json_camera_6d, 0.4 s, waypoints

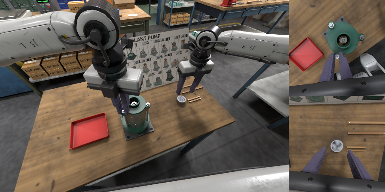R 208 -27 559, 0 63 77, 98 -16 13, 64. L -72 49 379, 0 63 77, 98 14 -12, 14. Base. Head -7 50. Camera 508, 0 -64 -77
{"right": {"position": [0.208, -0.027, 0.559], "rotation": [-0.209, -0.757, 0.619, 0.978, -0.161, 0.133], "gripper": 0.064}, "left": {"position": [-0.072, 0.049, 0.379], "rotation": [0.186, -0.759, 0.623, 0.982, 0.145, -0.117], "gripper": 0.014}, "base": [0.000, 0.000, 0.000], "head": [-0.122, 0.880]}

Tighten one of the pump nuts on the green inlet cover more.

{"right": {"position": [0.208, -0.027, 0.559], "rotation": [-0.210, -0.757, 0.619, 0.978, -0.162, 0.133], "gripper": 0.064}, "left": {"position": [-0.072, 0.049, 0.379], "rotation": [0.184, -0.759, 0.624, 0.983, 0.143, -0.116], "gripper": 0.029}, "base": [0.000, 0.000, 0.000], "head": [-0.121, 0.880]}
